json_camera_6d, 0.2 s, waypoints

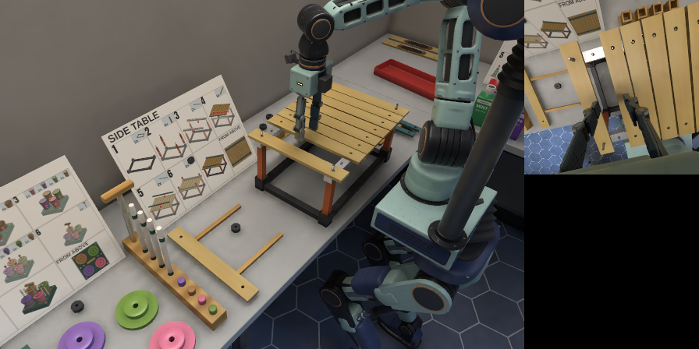R 119 -124 1088, 1 74 67, 64 -52 57, 52. Base. Camera 880, 0 -74 -67
{"arm": {"position": [0.119, -0.124, 1.088], "rotation": [-0.770, -0.424, 0.477, 0.638, -0.521, 0.567], "gripper": 0.052}, "base": [0.000, 0.000, 0.000]}

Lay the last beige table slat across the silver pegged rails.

{"arm": {"position": [0.084, -0.098, 1.062], "rotation": [-0.766, -0.428, 0.480, 0.643, -0.516, 0.566], "gripper": 0.052}, "base": [0.000, 0.000, 0.000]}
